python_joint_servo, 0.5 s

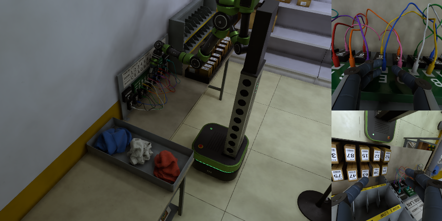R joints 39 -17 142 -1 -108 -138, 300 -323 363, 10 47 -88, -24 87 43, 80, tips 0 -49 146, 12 48 147, -12 48 147. L joints -7 18 79 -41 -94 -84, 599 228 223, 12 0 -99, 0 100 0, 20, tips 0 19 145, 12 -18 147, -12 -18 147. Torso joints 811. Base. Camera -375 1806 1490, 35 -65 -67, -88 -48 1
right.servo_j([0.677, -0.291, 2.480, -0.013, -1.877, -2.401])
right.gripper.move(0.080)
right.move_thumb(0.000, -0.049, 0.146)
right.move_index(0.012, 0.048, 0.147)
right.move_middle(-0.012, 0.048, 0.147)
left.servo_j([-0.128, 0.306, 1.370, -0.708, -1.638, -1.462])
left.gripper.move(0.020)
left.move_thumb(0.000, 0.019, 0.145)
left.move_index(0.012, -0.018, 0.147)
left.move_middle(-0.012, -0.018, 0.147)
torso.move(0.811)
base.move(0.000, 0.000, 0.000)

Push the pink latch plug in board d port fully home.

left.servo_j([-0.057, 0.290, 1.406, -0.703, -1.607, -1.530])
left.move_middle(-0.012, -0.019, 0.147)
